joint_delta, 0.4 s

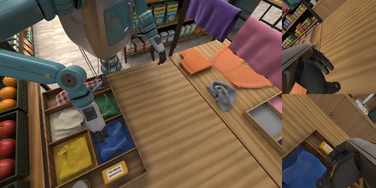R joints 85 95 -97 124 42 -60 79, 412 -476 888, 0 1 -100, 84 -54 0, 45, tips 15 17 124, 21 77 125, 4 77 125. L joints 20 5 -50 127 -14 -96 34, 395 8 852, 9 -2 -100, -97 22 -9, 31, tips 15 -24 124, 21 -70 125, 4 -70 125. Torso joints 276. Base. Camera 602 -534 1379, -26 47 -85, 84 53 4

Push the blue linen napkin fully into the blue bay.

R488451493479477491537501t500500500i500500500m500500500 L500500500500500500500499t500500500i500500500m500500500 B500500500
